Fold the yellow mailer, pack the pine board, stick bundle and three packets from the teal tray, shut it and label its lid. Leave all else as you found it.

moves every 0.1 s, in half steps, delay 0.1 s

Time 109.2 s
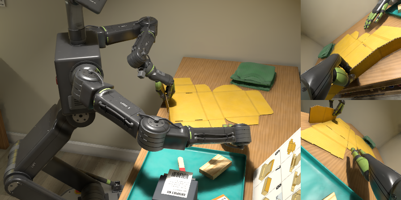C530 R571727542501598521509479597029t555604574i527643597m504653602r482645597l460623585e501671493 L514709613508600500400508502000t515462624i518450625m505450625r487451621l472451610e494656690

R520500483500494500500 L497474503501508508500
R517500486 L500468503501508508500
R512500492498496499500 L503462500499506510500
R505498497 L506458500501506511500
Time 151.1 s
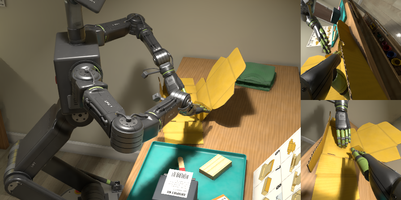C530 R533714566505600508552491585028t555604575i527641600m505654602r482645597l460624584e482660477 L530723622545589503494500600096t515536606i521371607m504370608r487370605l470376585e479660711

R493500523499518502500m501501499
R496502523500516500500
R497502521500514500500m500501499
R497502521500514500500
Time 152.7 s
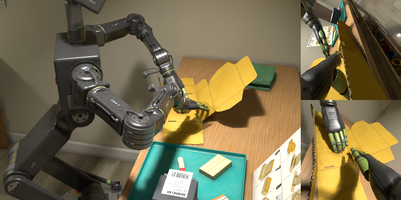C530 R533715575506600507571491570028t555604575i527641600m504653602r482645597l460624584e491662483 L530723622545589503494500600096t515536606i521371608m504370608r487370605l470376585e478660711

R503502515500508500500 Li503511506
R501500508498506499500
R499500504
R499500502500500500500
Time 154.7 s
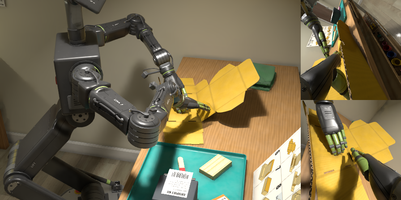C530 R533716578506600506575491566028t555604575i527641600m505653603r482645597l460624584e493663485 L530723622545589503494500600096t515536606i521370607m504370608r487370605l470376585e479660711

hold
Rm500501498
Li504511507
Rm500501499
Rm500502497
hold
Rm499502497
R500500494500496500500
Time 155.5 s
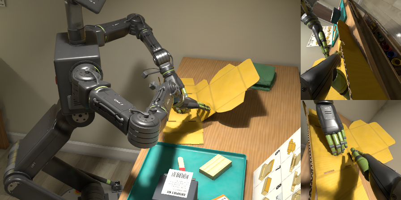C530 R533716578507600506574491566028t555604575i527641600m504652604r482645597l460624584e493663485 L531723622545589503494500600096t515536606i521370607m504370608r487370605l470376585e478660711

R499498483499490502500m500503496
R501494474499484502500m500503495 Li503512507
R504492471500480500500m500503495
R505492467500476500500m500503495
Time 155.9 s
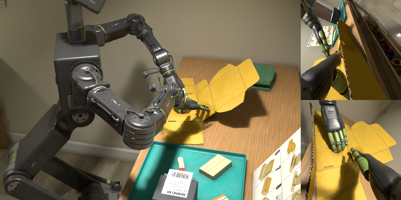C530 R533715573506600506567491574028t555604575i527641600m504653603r482645597l460624584e488661480 L531723622545589503494500600096t515536606i521370607m504370608r487370605l470376585e478660711

R506490463500472500500m500503495
R514486456499468502500m500502495
R520482449496466502500m500503496
R522478453494464500500
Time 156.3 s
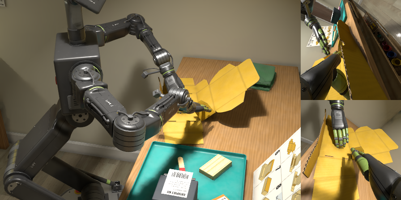C530 R537712561503600506545493589029t555604575i527641600m504656599r482645597l460624584e481659476 L531723622545589503494500600096t515536606i521371607m504370608r487370605l470376585e478660711

R519474466494462498500m500499502
R506470484492466491500
R489470498492470482500
R474470509493474478500
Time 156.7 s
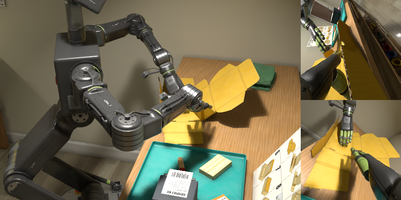C530 R537706558510599503523495597028t555604575i527641600m504654602r482645597l460624584e481658476 L531723622545589503494500600096t515536606i521371607m504370608r487370605l470376585e478660711

R466470515493478478500 Li502511507
R462472520493482481500
R461474524493484483500
R462476525493486486500
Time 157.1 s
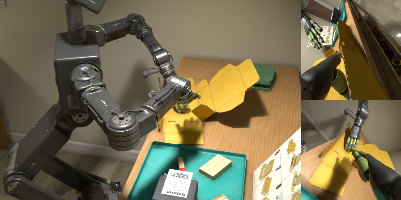C530 R529699562526596500506499600028t555604575i527641600m504654602r482645597l460624584e479657475 L530723622545589503494500600096t515536606i521370607m504370608r487370605l470376585e478660711

R464480527496488489500
R472486521498492493500
hold
hold
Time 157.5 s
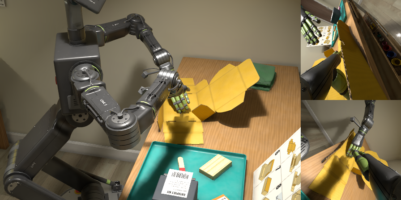C530 R524697565531595499502500600028t555604575i527641600m504654602r482645597l460624584e479656475 L530723622545589503494500600096t515536606i521370607m504370608r487370605l470376585e479660711

R502500501500500500500
hold
Rt501500500l500501498
Rt514492502i499501499m500498501
Rt529465516i497497502m500493504r501498502
Rt523431532i495491505m500487505r503493505l503502498
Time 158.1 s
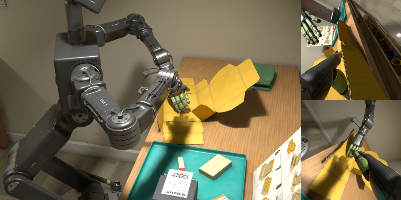C530 R525697565531595499501500600036t569595578i525641601m504651604r482645598l461623586e479656475 L530723622545589503494500600096t515536606i521370607m504370608r487370605l470376585e478660711

Rt490404539i496492505m500482504r504491505l506502498
Rt445398522m500485502r504492503l508502498
Rt436427504i499497501m500491500
Rt456458490r501496501
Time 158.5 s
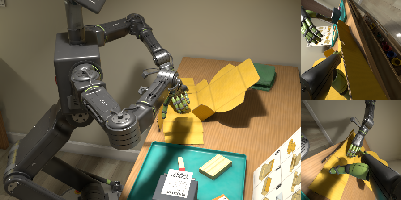C530 R525697565531595500501500600096t536481617i521632606m504631609r487634603l468625584e479656475 L530723622545589503494500600096t515536606i521370607m504370608r487370605l470376585e478660711

Rt481482490r501497501 Li503512507
Rt493493493
Rt496499497i500498502m500499501r500497502l501500501
R509494508502498504500t498502500m500499500r500495504l501497504e510492506
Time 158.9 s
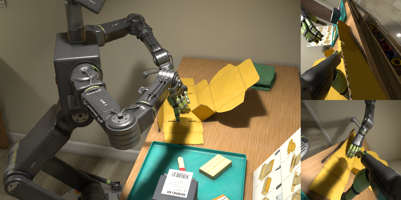C530 R525697565531595500502500600096t516464607i521630607m504630608r488631604l469625584e479656475 L530723622545589503494500600096t515536606i521371607m504370608r487370605l470376585e479660711

R523486517502498510500t499508505i500494503m500497501r500494505l502495506e530488518
R534484522501498514500t500504504i500493505m500495504r500495504l502495505e543488527
R539484525501496517500t500503504i500494505m500495505r500494505l501494506 Li503511507
R542484528501496520500t500507506i500491508m500490509r500488509l501490509
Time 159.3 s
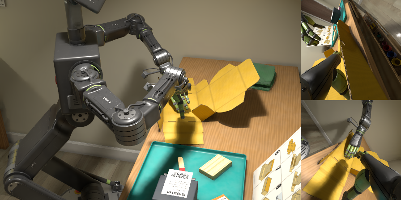C530 R531694570521598502499499600096t515469611i521623613m504625612r488624610l471618591e487654480 L530723622545589503494500600096t515536606i521371607m504370608r487370605l470376585e479660711

R545484528503496524500t500509506i500489508m500489509r500488508l501491508
R546484529503494527500t500509505i500488508m500488508r500488508l501490508
R546486529504494530500t500506503i500487507m500488507r500488505l500490507
R545488528504494530500t500505503i500488505m500488505r500488503l500490506
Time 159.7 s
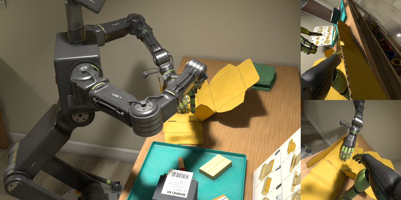C530 R539691575503600504496496600096t515479618i521612621m504613621r488611620l472608600e500653491 L530723622545589503494500600096t515536606i521370607m504370608r487370605l470376585e479660711

R539494525504494532500t500506504i500487503m500488503r500488501l500490505
R529498522505494534500t500507504m500489501r500487500
R520498517505494534500t500508503i500487500m500487500r500488500l500498501e535504551
R511514512503496524500t500512503i500488500m500488500r500488500l500499501
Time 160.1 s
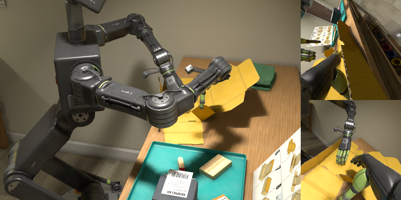C530 R546690581474596508493490599093t515488623i521595625m504596625r488592621l472597606e510655503 L531723622545589503494500600096t515536606i521370607m504370608r487370605l470376585e478660711

R501540508501498508500t500510502i500488500m500488500r500488500l500489503
R493556505t500515501i500487500m500488500r500488500l500487504 Li503512508
R493556502t500512500i500488500m500488500r500489500l500492502
R492550501t500511500i500495500m500488500r500495500l500488500
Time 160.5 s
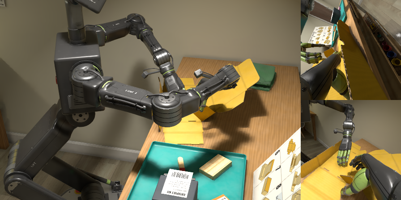C530 R546701582470595508492489599060t515504625i521578625m504581625r488578621l472586609e510660505 L531723622545589503494500600096t515536606i521370607m504370608r487370605l470376585e478660711

R489540504500500500500t500510500i500495500m500495500r500495500l501489500
R489532504t500511500m500495500l500496500
R489528504t500511500l500497500e495506493
R490520502t500502500i500498500m500498500 Li503512507
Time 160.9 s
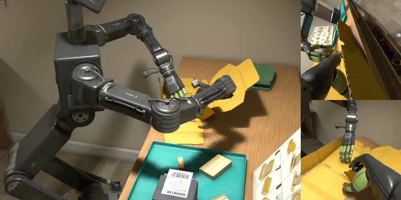C530 R544708583470595508492489599044t515515625i521573625m504574625r488573621l472577610e510663504 L531723622545589502494500600096t515536606i521370607m504370608r487370605l470376585e478660711

Rt501512498i500492499m500496499
Rt500504499i500498500m500499500
Rt501514498i500494499m500497500
Rt500498501i500501501m500500501r500499500l500499500
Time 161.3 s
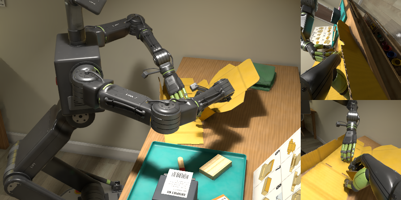C530 R543710583470595508492489599030t515524623i521569625m504571625r488573621l472575609e510664504 L531723622545589502494500600096t515536606i521370608m504370608r487370605l470376585e478660711

Rt500502501i500497500m500496500r500495500l500495500
Rt499501501i500497500m500495500
Ri500495500r500495500l500495500 Li503512506
Rt500504500i500496500m500495500r500495500l500495500
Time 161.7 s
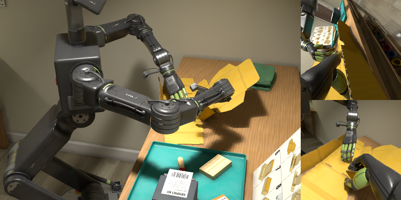C530 R543710583470595508492489599024t515527624i521565625m504566625r488568621l472570609e510664503 L531723622545589502494500600096t515536606i521370608m504370608r487370605l470376585e478660711

Rt500504500i500496500m500495500r500495500l500495500
Rt500504500i500495500m500495500r500495500l501494500
Rt500504500m500495500r500495500l501494500 Li503512507
Rt500504500i500496500m500495500r500495500l500494500
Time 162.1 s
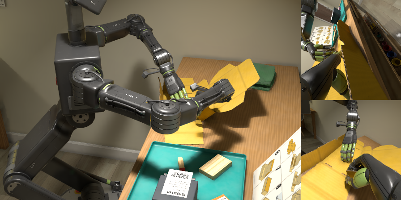C530 R543710583470595508492489599013t515532624i521559625m504560625r488562622l473563609e510664503 L531723622545589503494500600096t515536606i521371607m504370608r487370605l470376585e478660711

Rt500504500i500495500m500495500r500495500l500495500
Rt500504500i500495500m500495500r500495500l500495500
Rt500505500i500495500m500495500r500495500l500494500
Rt500505500i500495500m500495500r500495500
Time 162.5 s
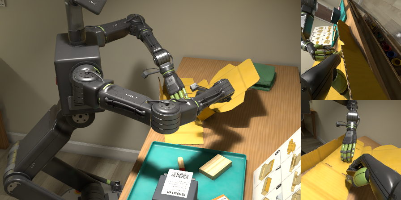C530 R543710583470595508492489599003t515536624i521555625m504555625r488556622l472557609e510664503 L531723622545589503494500600096t515536606i521371607m504370608r487370605l470376585e478660711

Rt500505500r500496500 Li503512508
Rt500508497i500496498m500498498r500494500l500496500
Rt502520491i499491495m500496496r500497499
Rt504531484i499485492m500492495r500495498
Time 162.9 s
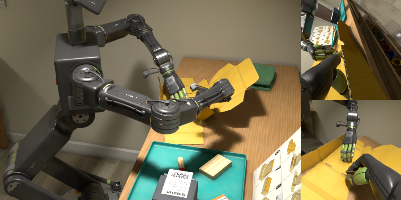C530 R543710583470595508492489599000t515538624i521552625m504552625r487552623l471552610e510664504 L531723622545589503494500600096t515536606i521370607m504370608r487370605l470376585e478660711

Rr501494497l502497499
Ri497484492
Ri493485493m501492496l502497499
hold
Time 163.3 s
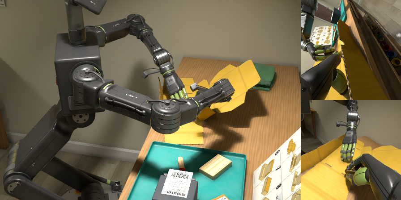C530 R543710583470595508492489599000t515540624i526551625m504552625r487552622l472551610e510664504 L531723622545589502494500600096t515536606i521370607m504370608r487370605l470376585e478660711

Ri496483492l503497499
hold
R498498499497504500500
R496498502494508498500
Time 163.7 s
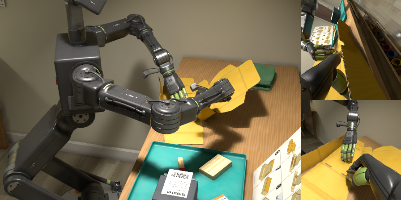C530 R543710583470595507492490599000t515540624i519552625m504552625r487551622l472551610e510664504 L531723622545589503494500600096t515536606i521370607m504370608r487370605l470376585e478660711

R496498505491510495500 Li502513508
R498498506490510494500
R496498507487512494500
R495500509485516493500 Li503513508
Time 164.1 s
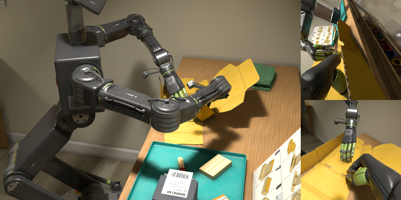C530 R543710585474597502499498600000t515540624i519552625m504552625r487551622l472551610e510661503 L531723622545589503494500600096t515536606i521370607m504370608r487370605l470376585e478660711

R495500512485516490500
R494500510484518488500
R494502510485520487500l501498499
R492502512485520484500
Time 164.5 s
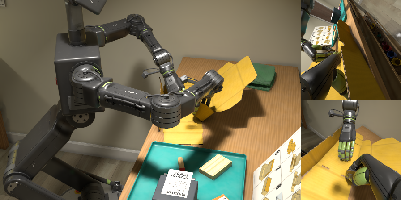C530 R542711587482598493511509599000t515540624i519552625m504552625r487551622l472550610e510657503 L531723622545589503494500600096t515536606i520370607m504370608r487370605l470376585e478660711

R492504512483520483500
R492504512486520483500
R491502511489518482500
R491502508492514482500
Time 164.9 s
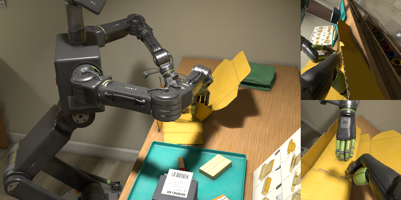C530 R541713589493598484526517595000t515540624i519552625m504552625r487551622l472550610e510652505 L531723622545589503494500600096t515536606i520370607m504370608r487370605l470376585e479660711

R492502506493512483500e502478507 Li504514507
R492502506495512485500
R493502505496510486500
R493500505496508489500
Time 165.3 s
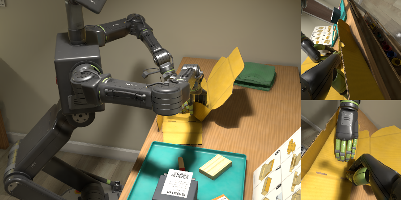C530 R540714590503598480535518592000t515540624i519552625m504552625r487551622l472550609e511648506 L531723622545589503494500600096t515536606i520371607m504370608r487370605l470376585e479660711

R495498503497506492500
Li505512508
Rt503528486i500483492r501494497l501498499
hold
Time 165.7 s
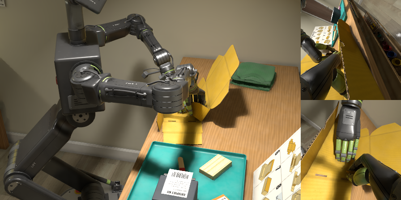C530 R540715590506597478537519591000t515540624i520552625m504552625r487551622l472550609e511648507 L531723622545589503493500600096t515536606i521371607m504370608r487370605l470376585e478660711

Rm500493496
Ri496485493m500493497 L498500506
L495484509510502504500
R497496500501500498500 L492468512509504505500i504510506
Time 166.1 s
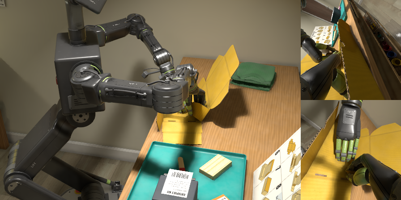C530 R540714591505597478537519591000t515540624i520552625m504552625r487551622l472550609e511648507 L531722622545589503493499600096t515536606i522374610m504370608r487370605l470376585e478658711

Ri501482492r501494497 L490456512505506507500e495458503
L490448512503506505500i498494497
R497498500500500494500 L493446515502506507500i496490493
R496500502499502492500 L494452519501506508500i496490493
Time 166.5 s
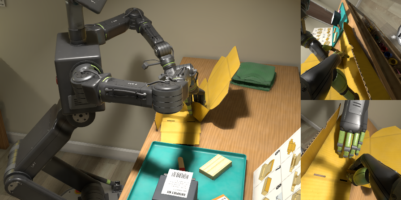C530 R540714590506597478538518591000t516540623i522553626m504551625r488549621l473549609e511648506 L529713625541591504498496600096t515536606i524379613m504370608r487370605l470376585e476651713

R493500502499502492500 L496464523498504509500
R493502502501500490500 L497472531498500509500
R493504502499500489500 L497476540496496510500
R493504499498502487500 L502476549496494510500i500499500
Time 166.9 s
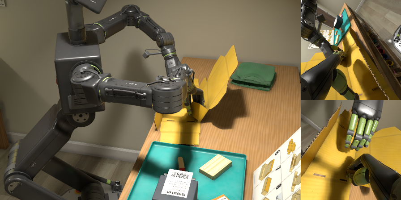C530 R539715591514597478540515591000t516540623i523553626m504551625r488549621l472549609e511648506 L528705633534594502499498600096t515536606i521371607m504370608r487370605l470376585e471649717

R492504501499502486500 L504478559498494511500
R493506499500500484500 L503480566497494513500e469500521
R493506499499500483500 L504482572495492512500e466500521
R493506499499502483500 L507484577496492510500
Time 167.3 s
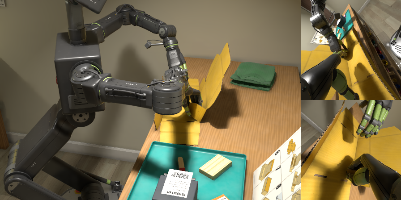C530 R538716591525594477542511590000t516540623i523553626m504551625r488549621l472549609e511649506 L529701647525597500494501600096t515536606i521370607m504370608r487370605l470376585e463650722

R492506501502500483500t502527487i497482491r501496498l501499500 L509488582498494511500
R493506499502500483500 L510488583496494510500
R493504499500500484500 L512490581496494510500
R493504499499500486500e503506505 L511494579496494510500
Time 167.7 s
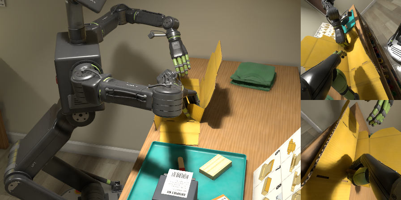C530 R537718591535591477543506590000t516540623i519553625m504551625r488549621l473549609e511652506 L531699663518598499490503599096t515536606i521370607m504370608r487370605l470376585e457652725

R494504500499500486500e505504507 L515496571498494509500e496498502
R496502499500500487500 L515498566499496507500
R496502499501500490500 L513496559500496506500
R497508497501500493500 L508500555500496506500
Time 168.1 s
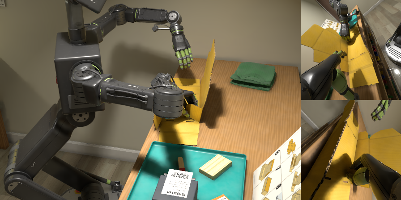C530 R537719591544587477543502590000t516540623i519553625m504551625r488549621l473548609e512654507 L534699681512599497486505599096t515536606i521370607m504370608r487370605l470376585e457653726

R498510499 L509496550499498504500
R498512496498500499500 L507498535500498503500
R500512497 L504498514
L502498501
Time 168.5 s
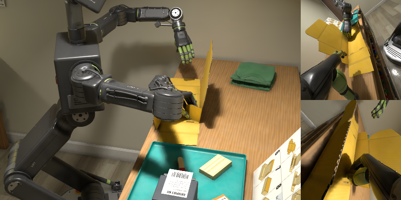C530 R537719591547585478543500590000t515540623i519552625m504551625r488549621l473548609e512655507 L536698689510599496484505599096t515536606i521370607m504370608r487370605l470376585e458653725

Rt502527487i501483492m500495497r500498499l500499500 L501498498500500500500
hold
hold
hold
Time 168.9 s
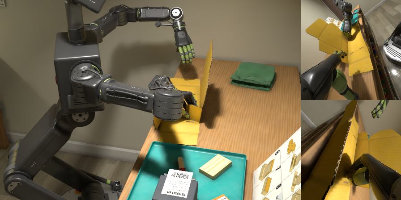C530 R537719591547586478543500590000t515540623i518552625m503551625r487549621l472548609e512655507 L536698689509599496484505599096t515536606i521370607m504370608r487370605l470376585e458653725

L500498497
L502498494
hold
hold
hold
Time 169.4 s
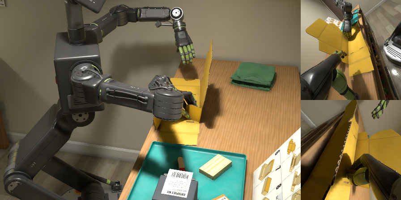C530 R537719591547586478543500590000t515540623i518552625m503551625r487549621l472548609e512655507 L536698688509599496484505599096t515536606i521370607m504370608r487370605l470376585e458653725

Rt502527487l499500500 Lt505497503
Lt533477511i502496497m500495501r500499499
Lt559444506i503494496m500488500r499494498l498499499
Lt562413486i504491493m500484498r497492498l495500500
Lt529398465i504490492m500483494r496489494l492501500
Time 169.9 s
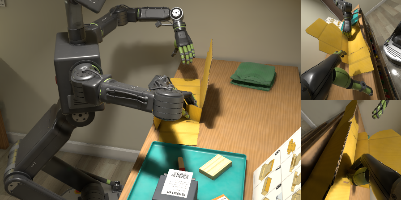C530 R537719591547586478543500590000t515540623i518552625m503551625r487549621l471548609e512655507 L536698688509599496484505599096t583469607i525362602m504355607r485362603l466376584e458653725

Lt488411459m500490495r497494497l493501501
Lt470445475r498497498l495501500
Rt501526488l501499499 Lm500499499r499498499
Lt488493500r499498498
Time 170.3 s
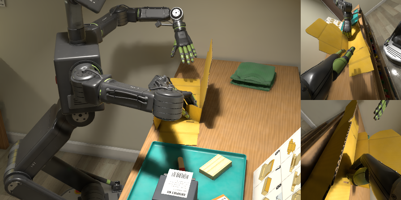C530 R537719591547586478543500590000t515540623i518552625m503551625r487549621l471548609e512655507 L536698688509599496484505599031t561398574i527357597m504347603r483357599l461378587e458653725

L507500498t494498501l500501501e510508495
L521502497500500503500r500499499l500498497
R500512494t504529485m501494496l501501500 L530504496
R501514496 L535502496500498503500l499497496
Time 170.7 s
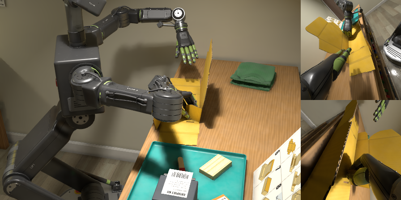C530 R537719591547586478543500590000t515540623i518552625m503551624r487549621l472548609e511656507 L541699688508600496484505599030t555396575i527357597m504347602r482355597l461379588e463655723

L532510496
L532512496500500503500
L534514495499500504500
L536514492499498504500
